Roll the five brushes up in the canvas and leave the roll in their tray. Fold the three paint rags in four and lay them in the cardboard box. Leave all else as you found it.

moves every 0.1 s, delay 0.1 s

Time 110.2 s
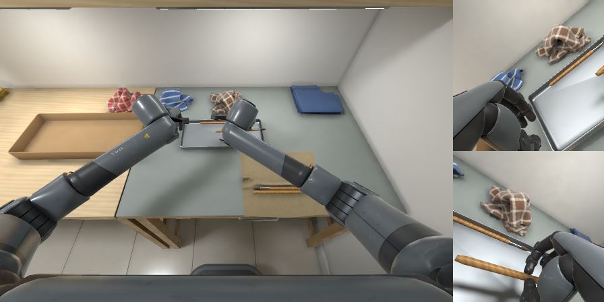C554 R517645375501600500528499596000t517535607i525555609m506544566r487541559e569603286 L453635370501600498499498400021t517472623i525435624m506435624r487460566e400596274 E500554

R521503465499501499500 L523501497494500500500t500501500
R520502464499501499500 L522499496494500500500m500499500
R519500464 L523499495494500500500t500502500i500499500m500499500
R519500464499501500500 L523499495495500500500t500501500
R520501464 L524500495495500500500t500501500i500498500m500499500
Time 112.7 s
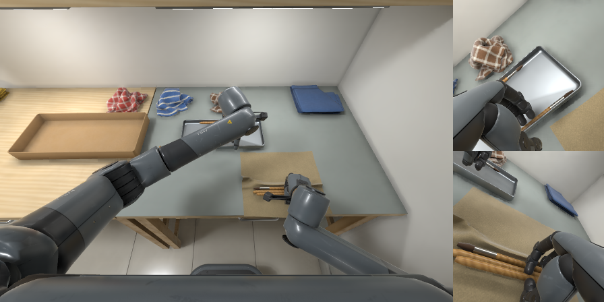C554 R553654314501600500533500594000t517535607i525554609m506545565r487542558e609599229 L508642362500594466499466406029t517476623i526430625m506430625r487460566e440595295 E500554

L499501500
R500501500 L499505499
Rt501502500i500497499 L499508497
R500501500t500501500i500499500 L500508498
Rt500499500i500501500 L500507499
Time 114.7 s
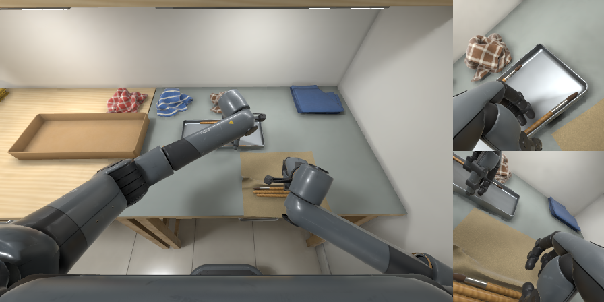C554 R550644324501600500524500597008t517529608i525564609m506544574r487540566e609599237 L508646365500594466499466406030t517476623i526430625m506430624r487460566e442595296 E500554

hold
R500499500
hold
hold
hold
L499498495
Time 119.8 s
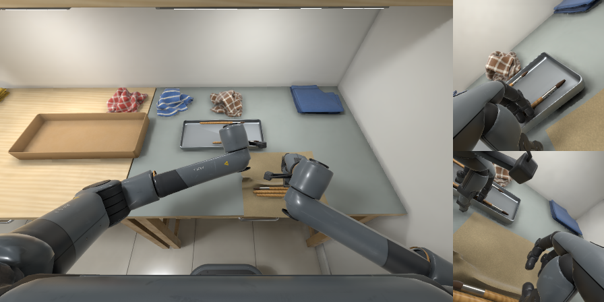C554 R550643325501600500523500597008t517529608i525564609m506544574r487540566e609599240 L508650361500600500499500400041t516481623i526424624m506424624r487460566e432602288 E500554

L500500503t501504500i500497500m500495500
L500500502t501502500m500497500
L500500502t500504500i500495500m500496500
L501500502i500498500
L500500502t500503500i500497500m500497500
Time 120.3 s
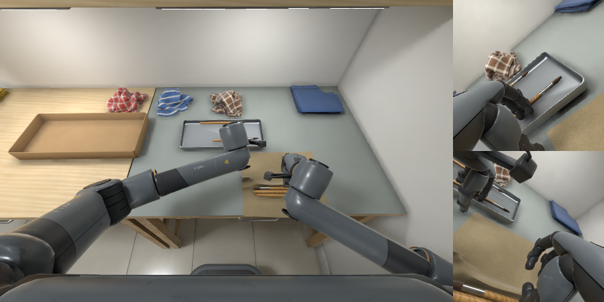C554 R550643325501600500523500597008t517529608i525564609m506544574r487540566e609599240 L508651362500600500499500400050t517485623i527420624m506418624r487460566e433602288 E500554

Lt500502500
L500500501t500502500
Lt500502500i500498500m500500501
L500500501t500502500
L500500501t500502500
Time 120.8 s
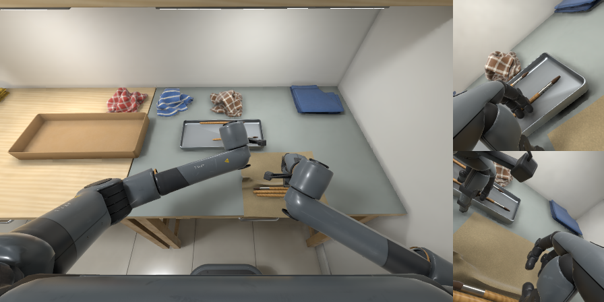C554 R550643325501600500523500597008t517529608i525564609m506544574r487540566e609599240 L508651363500600500499500400056t517489623i527417624m506416624r487460566e433602288 E500554

Lt500502500i500498500m500499500
L500500501i500499500
Lt500502500i500498500m500497500
L500500501m500497500
L500500501m500498500
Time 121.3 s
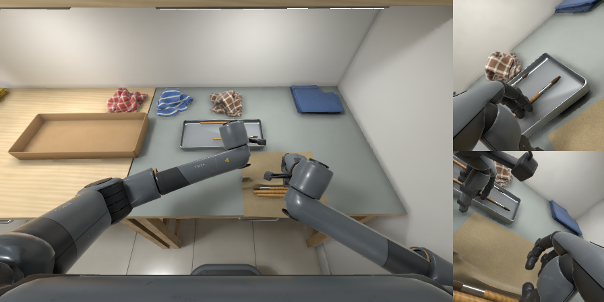C554 R550643325501600500523500597008t517529608i525564609m506544574r487540566e609599240 L508650364500600500499500400060t517491624i527415624m506415625r487460566e433602288 E500554

hold
hold
hold
Lm500501500
hold
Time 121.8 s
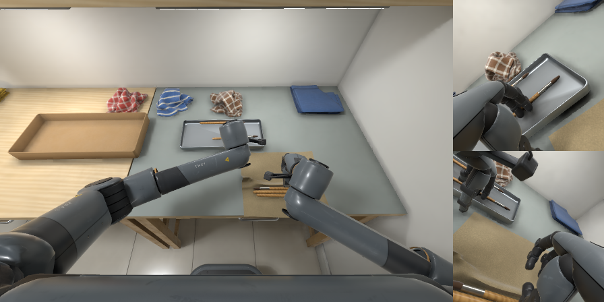C554 R550643325501600500523500597008t517529608i525564609m506544574r487540566e609599240 L508650364500600500499500400062t516492624i527414624m506413625r487460566e434602288 E500554

hold
L498492499
L496483499
L495479499
R499500501 L491480499t500497500i500504500m500503500
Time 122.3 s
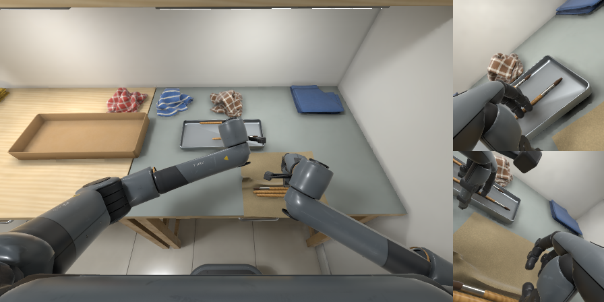C554 R550643325501600500523500597008t517529608i525564609m506544574r487540566e609599240 L507647364500600500499500400062t516492624i527414624m506414625r487460566e432601289 E500554

R497499509 L475484503t500496500i500503500m500502500
R494498519 L458489507t501486499i499507500m500506499r500500498e467494494
R492496524 L448492509t500496500i500504500m500504500r500500501e462492491
R491496524 L447492509t500495500i499507500m500507500r500500501e463492489
R492495523 L448493507t500498500m500510500e465492487
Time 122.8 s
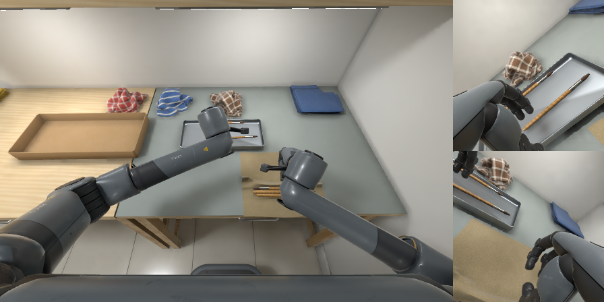C554 R548642332501600500523500597008t517529608i525564609m506544574r487540566e606601246 L491639366500600500499500400047t517483623i527420624m506420624r487460566e420599286 E500554

R490496524 L451493507t500497500i500504500m500505500e468491487
R482498531 L457495506t500497500i500504500m500505500e474491488
R474501538 L463498505t500497500i500504500m500503500e479492489
R469501542 L467499504t500497500i500504500
R468501542 L467499504t500499500i500501500m500501500
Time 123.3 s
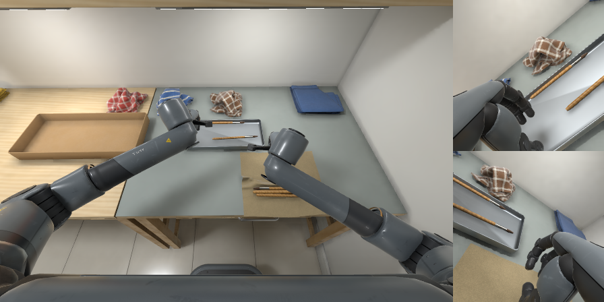C554 R540641348501600500523500597008t517529608i525564609m506544574r487540566e597604262 L467636369500600500499500400036t517480623i526427624m506429624r487460567e404594280 E500554

R469501542 L466498503t500490498i500504499m500505498r500500498
R469501540e468494537 L468498502t500499500i500501500m500500501r500501500
R469504536 L480499501t500495500i500502500m500502500r500500499
R469507532 Lt501489498i500506499m500505499r500500498
R469508529 Lt500502500i500499500m500499500r500500501
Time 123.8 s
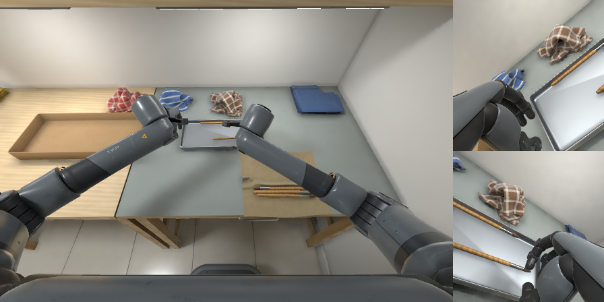C554 R523642369501600499523500597008t517529608i525564609m506544574r487540566e579603282 L451636371500600500499500400028t517475623i526431624m506431625r487460566e396591275 E500554

R472507525 Lt500505501
R482505515
hold
Lm500499500
hold
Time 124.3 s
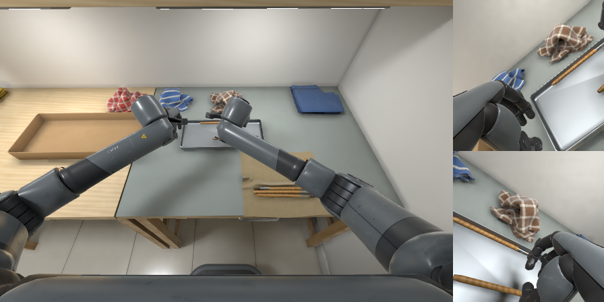C554 R511645380501600499523500597008t517529608i525564609m506544574r487540566e567600290 L451636370500600500499500400029t517476624i526430624m506431624r487460567e397591275 E500554

hold
hold
R499505497500496500500
R499509494500493500500
R501507495500494500500
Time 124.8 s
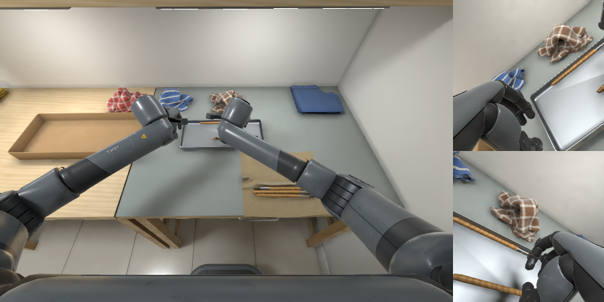C554 R511646379501600500520500598008t517529608i525564609m506544574r487540566e567600289 L451636371500600500499500400030t517476624i526430624m506430624r487460567e397591275 E500554

R500502498
hold
hold
R500503499
R501507499
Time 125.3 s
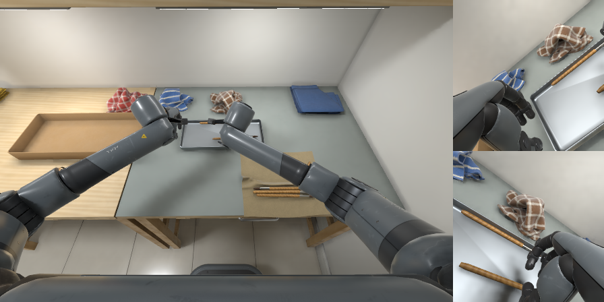C554 R511648378501600500515500599008t517529608i525564609m506544574r487540566e569601288 L451636371500600500499500400030t517476624i526430624m506430624r487460567e396591275 E500554

R501509499
R501509499
R501512500
R501515500
R500512500
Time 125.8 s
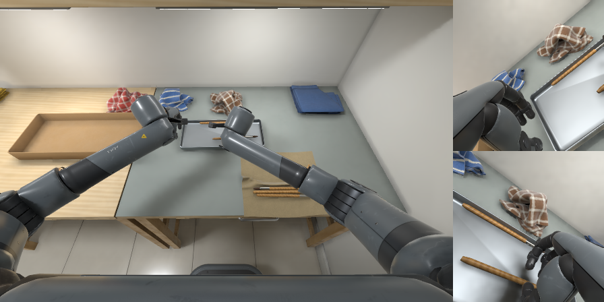C554 R512653378501600500515500599008t517529608i525564609m506544574r487540566e568602287 L451636371500600500499500400030t517476624i526430624m506430624r487460567e396591275 E500554

R500508500
R500505501
R500504501
hold
Rt501500500
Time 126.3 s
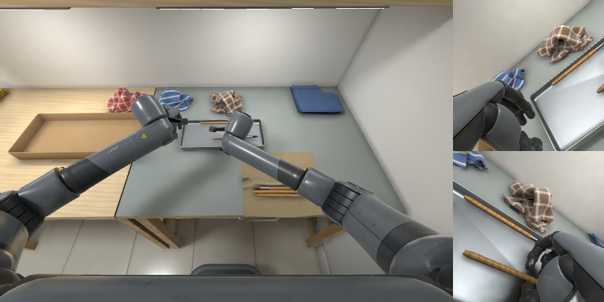C554 R512657378501600500515500599008t517529607i525564609m506544574r487540566e567603287 L451636371500600500499500400030t517476624i526430624m506430624r487460567e396591275 E500554

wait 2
Rt500504501i499496501
hold
Ri500495500
Rt500502500i500495500
Rt500502500i500495500
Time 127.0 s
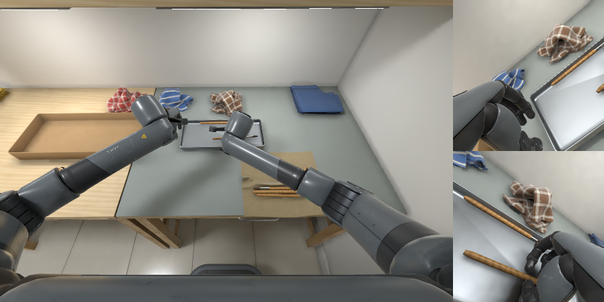C554 R512657378501600500515500599002t517533608i525559609m506544574r487540566e567603287 L451636371500600500499500400030t517476624i526430624m506430624r487460567e396591275 E500554

Rt500502500i500495500
Rt500503500i500495500
Rt500500499i500499499
Rt501502499i500498498m500500497r500501498
Rr500500497
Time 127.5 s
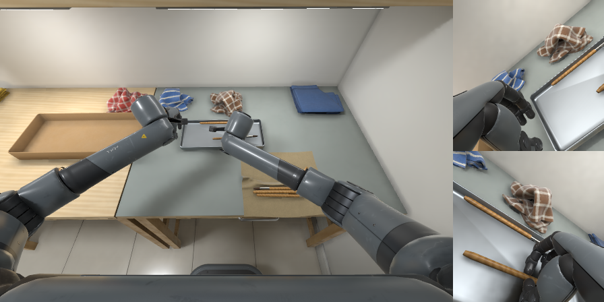C554 R512657378501600500515500599000t517534608i525554609m506544574r487540566e567603287 L451636371500600500499500400030t517476624i526430624m506430624r487460567e396591275 E500554

Rt501504499i500497499m500500497r500500497
R501499499t500504499m500500497r500500497
R501495499
R500491500i499496498m500500497r500500497e504496503
R500490501
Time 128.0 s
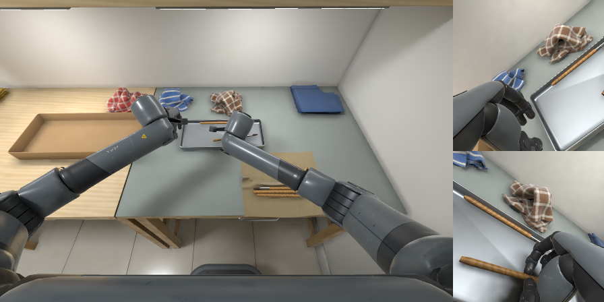C554 R512656378501600500515500599000t517535607i525554609m506544570r487540562e568603286 L451636371500600500499500400030t517476624i526430624m506430624r487460567e396591275 E500554

R500490501m500500497r500501497
R500491500
R500490500
R500491500
R500493500
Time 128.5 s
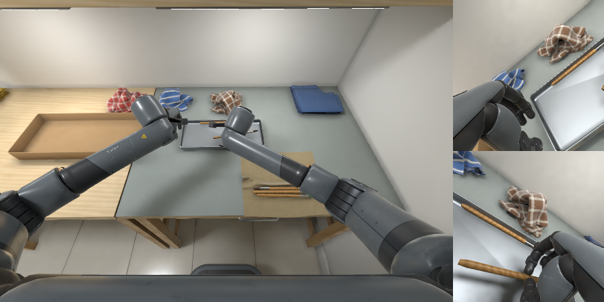C554 R512651378501600500515500599000t517535607i525554609m506544566r487541558e569601288 L451636371500600500499500400030t517476624i526430624m506430624r487460567e396591275 E500554

hold
hold
hold
R506490490500502500500
R513482480500504500500 L501500501501500500500i500501500m500501500
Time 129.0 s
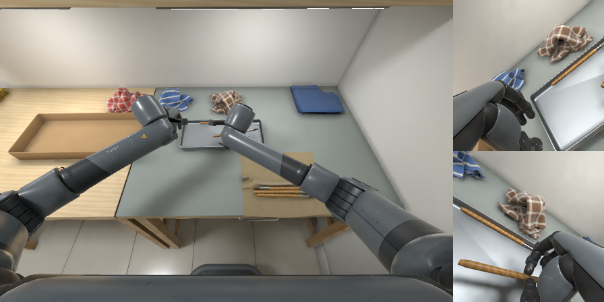C554 R512650378501600500515500599000t517535607i525554609m506544566r487541558e569601288 L451636371500600500499500400030t517476624i526430624m506430624r487460567e396591275 E500554

R518487474500504500500 L508499505503500500500
R519496471500504500500 L516499509505500500500t500499500
R520500470499504500500 L519500513506500500500t500496499m500501499r500500499
R520500470499503500500e523506478 L519502514506500500500t500498500m500501500
R520500469499503499500e523504478 L519501513506500500500t500497499m500501500
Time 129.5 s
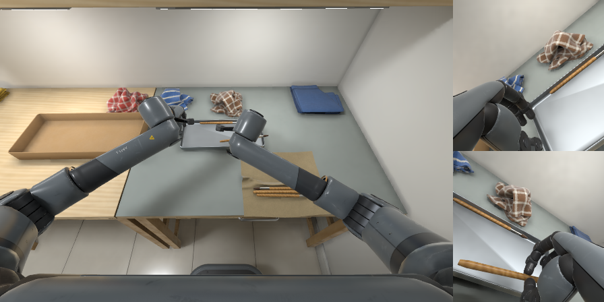C554 R520645365501600500522500597000t517535607i525554609m506544566r487541558e579605279 L456636374500600506499506400028t517475623i526431624m506431624r487460567e400593277 E500554

R520501468500503499500e521504476 L519500512506500500500t500492498i500503499m500504499r500499498
R520501469500503500500e520503475 L519500513506500500500t500501500i500499500m500500501r500500501
R520500470499504500500 L519501513506500500500t500496499i500502500m500502499r500500499
R520501470499504500500 L519501512506500500500t500504502i500499501m500500501r500500501
R520501469499503500500 L519500512506500500500t500501501m500501500
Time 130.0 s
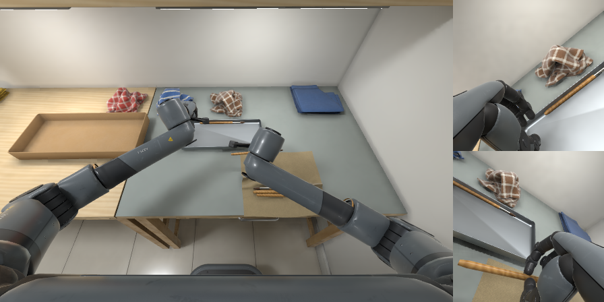C554 R531644349501600500528499596000t517535607i525554609m506544566r487541558e590607266 L466636382500599516499516401022t517471622i526431624m506433624r487460566e408596282 E500554

R520501469499503500500 L519500512506500500500t501492498i500503499m500505499r500500499
R521501469500503499500 L519500512506500500500t500499500i500501500m500500501r500500501e515502508
R520502469500503499500 L520500512507500500500t500497500i500502500m500501500r500500499e515501508
R520501470500503500500 L519500512507500500500t499504502i500499501m500499501r500500501
R519500470499503500500e518489472 L518500512506500500500t500501500
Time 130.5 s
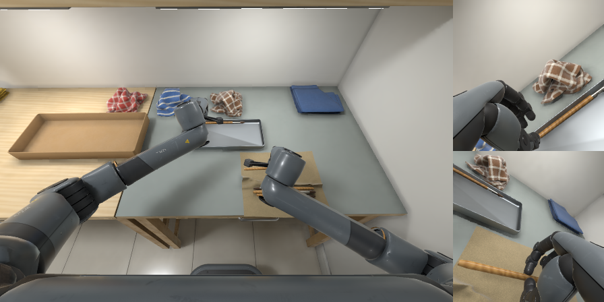C554 R542645332501600500533499594000t517535607i525554609m506544566r487541558e600606249 L477636389500596527499527404018t517469623i525433624m506435625r487460566e417598286 E500554

R518500471499503500500e517488474 L518501512505500500500t500503500i500502500
R515504477 L518504512504500499500
R511509483 L518507512
R508512487 L517508511
R507513489 L516509510
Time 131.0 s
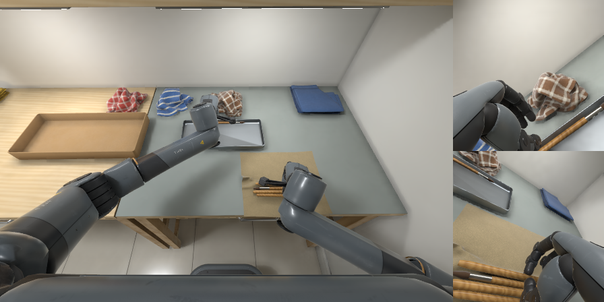C554 R550647318501600500537500593000t517535607i525554609m506544566r487541558e608600236 L487638396500594535500535406020t517472623i525435624m506435625r487460567e427598290 E500554

R504511493 L512508508
R501509497500501500500 L508507505
R500508499 L506506504
R500507500 L506505503
L504503501
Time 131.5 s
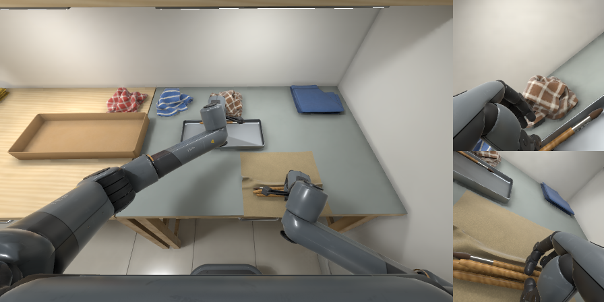C554 R552652315501600500538500593000t517535607i525554609m506544566r487541558e609599232 L493642399500594535500535406020t517472623i525435624m506435625r487460567e435598293 E500554

L501501500
R500500500
hold
hold
R500501500 L500503502
Rt502502499i500497498m500500499r500501500 L500506503
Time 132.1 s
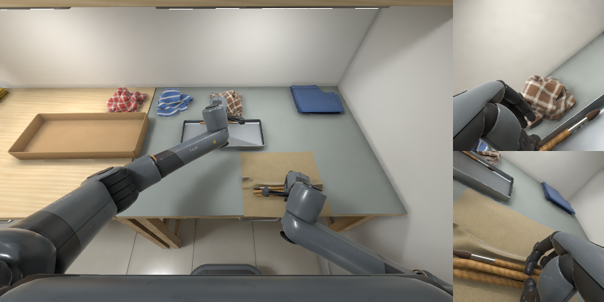C554 R552653315501600500538500593000t517535607i525554609m506544566r487541558e609599232 L494643400500594535500535406020t517472623i525435624m506435625r487460567e436598293 E500554

R500501500t501501500i500499500r500501500 L500508503
Rt500499500i500501500m500500501r500499500 L500508501
Rt499499500m500500501r500499500 L500508500
Rt499498500i500502500 L500507500
Rt500496500i501505500m500500501r500500501 L500505500
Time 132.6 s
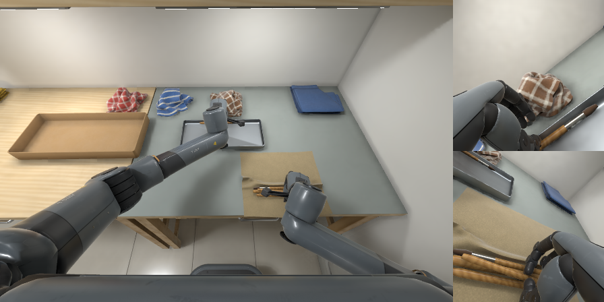C554 R552654315501600500538500593000t517535607i525555609m506544566r487541558e608600232 L494647401500594535500535406020t517472623i525435624m506435625r487460567e439598293 E500554

R500499500t501494500i501508500m500500504r500499504 L499505500
R500496501t501497500m500500506r500499506 L499505499
R500491502m500500506r500500506 L499504497t500501501
R500488502m500500504r500500504 L499504496
R499488501500499500500e503496505 L499502496
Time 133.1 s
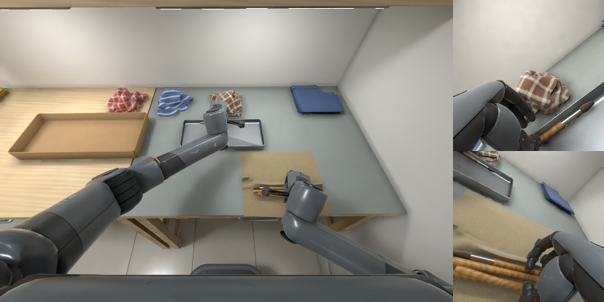C554 R552652315501600500538500593007t517530607i525563609m506544572r487540564e609599232 L494648400501594534500534406020t517471623i525435624m506435625r487460567e438599292 E500554

R498489506500497500500m500500501r500500501 L499501495
R497491512500494500500m500500501r500500501 L500500495
R497491515500493500500 L500499496
R498491516500493500500 L499499496
R497491515500493500500 L499500496
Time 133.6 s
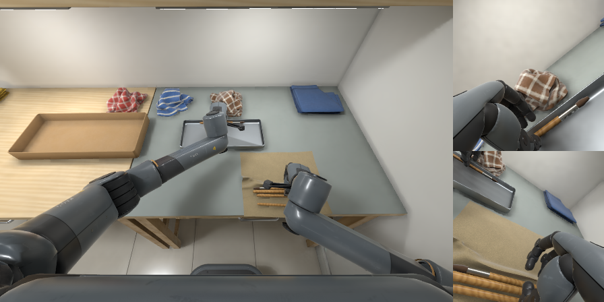C554 R551646320501600500531500595007t517530607i525563609m506544575r487540567e610598236 L494648397500594535500535406020t517472624i525435624m506435625r487460567e437600291 E500554

R496491514500494500500 L500500496
R497494509500496500500 L501500497
hold
hold
hold
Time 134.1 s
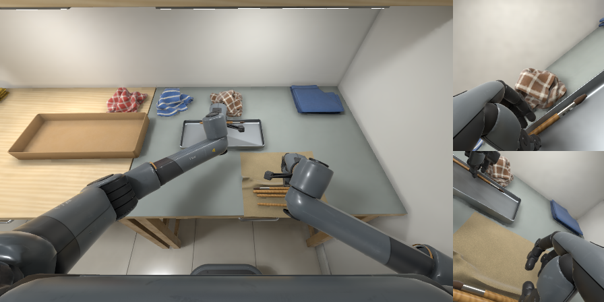C554 R550643325501600500522500597007t517530607i525563609m506544575r487540567e611597241 L494649396500594535500535406020t517472624i525435624m506435625r487460567e436601290 E500554

hold
hold
L501499500
hold
hold
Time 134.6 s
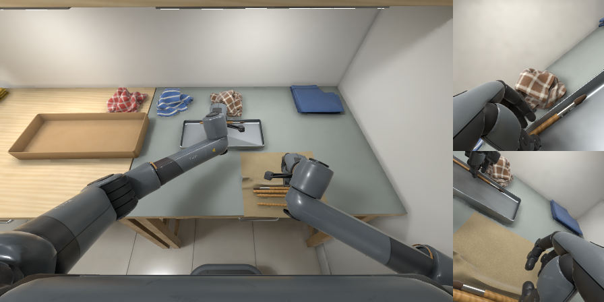C554 R550643325501600500522500597007t517530607i525563609m506544575r487540567e611597241 L494648396500594535500535406020t517472624i525435624m506435625r487460567e436600290 E500554

hold
L499493504
L499488508e499492508
L500490509
L500497508
L500499507
